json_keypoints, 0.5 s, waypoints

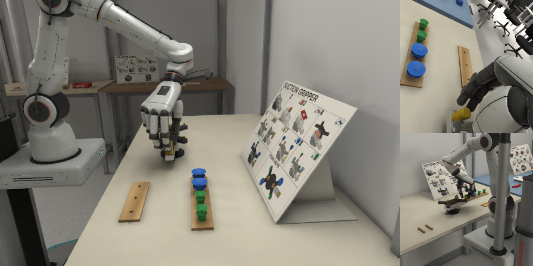R 486 -123 941, 0 1 -100, -46 -89 -1, 27, tips 21 42 177, 34 91 178, 9 90 177, -14 57 92, -31 56 82. Base. Camera 559 -977 1253, 3 95 -31, 100 -4 -2
{"arm": {"points": [485.7, -124.8, 1060.7, 496.5, -102.5, 941.0, 474.7, -144.4, 940.5], "thumb": [20.9, 42.0, 176.9], "index": [33.6, 90.9, 178.2], "middle": [8.8, 90.1, 177.5], "ring": [-13.7, 57.2, 91.5], "little": [-30.7, 55.9, 82.0]}, "base": [0.0, 0.0, 0.000]}

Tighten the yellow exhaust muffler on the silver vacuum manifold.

{"arm": {"points": [483.8, -123.2, 1061.8, 473.7, -102.1, 941.9, 494.5, -143.4, 941.8], "thumb": [21.0, 44.0, 176.9], "index": [33.6, 89.4, 178.2], "middle": [8.8, 89.9, 177.4], "ring": [-13.8, 57.6, 93.4], "little": [-30.4, 55.7, 84.2]}}
